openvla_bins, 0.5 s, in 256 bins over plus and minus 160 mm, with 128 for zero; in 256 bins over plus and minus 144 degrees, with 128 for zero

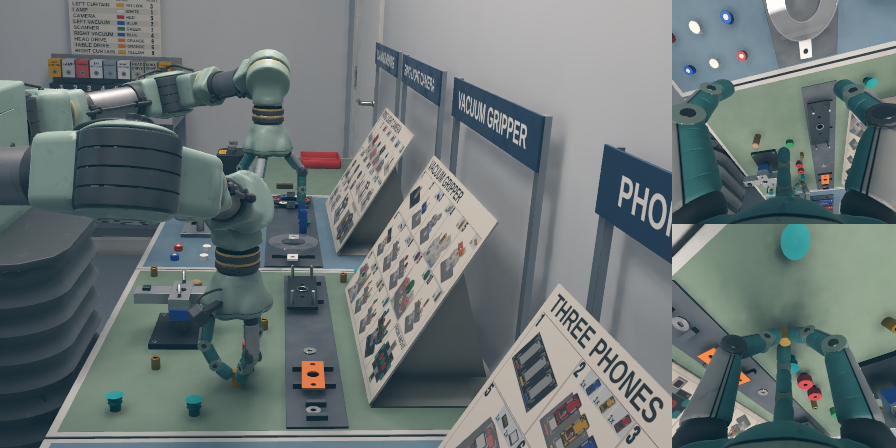R -138 203 1043, -4 96 28, -56 -26 79, 10, tips 0 -11 146, 12 7 146, -12 7 146. L -134 -49 1453, -4 96 29, 93 -7 35, 120, tips 0 68 146, 59 -34 147, -59 -34 146. Base. Camera 523, 4 -96 -28

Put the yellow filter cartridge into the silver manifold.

100 76 159 128 117 125 0 128 128 128 128 128 128 128 128 128 128 128 128 128 128 128 215 128 128 128 128 128 128 128 128 128 128 128 128
